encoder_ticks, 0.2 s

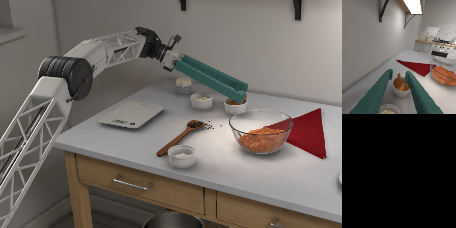R joints -9 57 42 -64 77 -87, 1302 -163 77, 30 -84 -45, -94 -34 0, 63. Torso joints 180. Camera -502 -1046 830, 77 51 -38, 53 -84 -5
1943,2698,2522,1317,2921,1059,63,180

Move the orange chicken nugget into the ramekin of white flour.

1943,2698,2522,1317,2921,1059,23,180
